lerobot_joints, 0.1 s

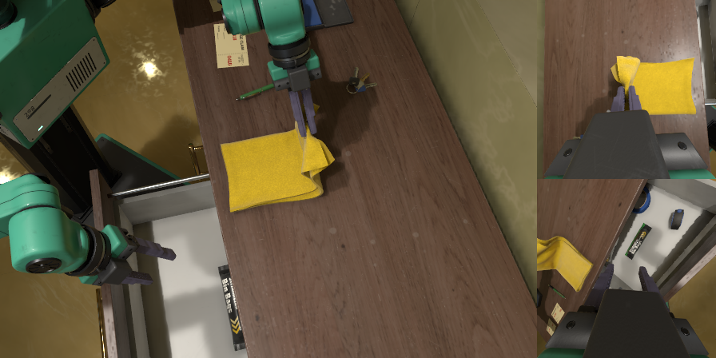R joints 122 69 -103 118 107 -73 70, 491 -188 357, 32 33 -89, -27 -86 -42, 46. L joints 124 51 -110 103 102 -64 6, 573 163 367, 43 -25 -87, -67 -73 -12, 7. Torso joints 651. Camera 760 -291 1163, -22 37 -90, 85 52 1
{"right_j1.pos": 122.5, "right_j2.pos": 68.8, "right_j3.pos": -102.7, "right_j4.pos": 118.0, "right_j5.pos": 106.9, "right_j6.pos": -72.7, "right_j7.pos": 69.9, "right_grip.pos": 58, "left_j1.pos": 124.1, "left_j2.pos": 51.3, "left_j3.pos": -110.3, "left_j4.pos": 102.8, "left_j5.pos": 101.8, "left_j6.pos": -64.1, "left_j7.pos": 5.7, "left_grip.pos": 9, "t1.pos": 650.5}

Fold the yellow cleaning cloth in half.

{"right_j1.pos": 122.4, "right_j2.pos": 68.8, "right_j3.pos": -102.7, "right_j4.pos": 118.0, "right_j5.pos": 106.7, "right_j6.pos": -72.6, "right_j7.pos": 69.9, "right_grip.pos": 58, "left_j1.pos": 126.8, "left_j2.pos": 50.4, "left_j3.pos": -111.8, "left_j4.pos": 112.3, "left_j5.pos": 96.9, "left_j6.pos": -65.2, "left_j7.pos": 16.2, "left_grip.pos": 4, "t1.pos": 651.1}
